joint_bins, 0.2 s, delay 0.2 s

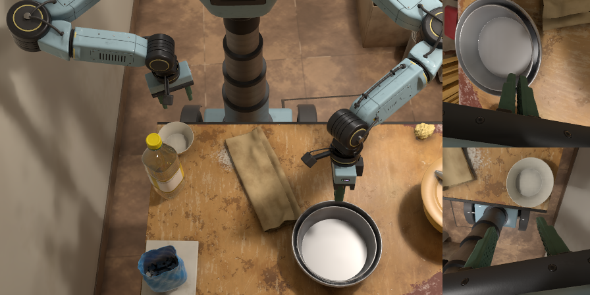R joints 94 49 -113 140 -104 72 -108, 268 -168 160, 0 5 -100, 34 -94 -5, 60. L joints 82 47 -97 98 66 -66 -34, 536 247 154, 35 -1 -94, -94 1 -35, 5. Torso joints 388. Camera 1078 71 1468, -45 -8 -89, -4 100 -7

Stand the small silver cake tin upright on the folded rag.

129 128 128 128 129 128 127 139 129 122 120 117 139 131 122 37 127
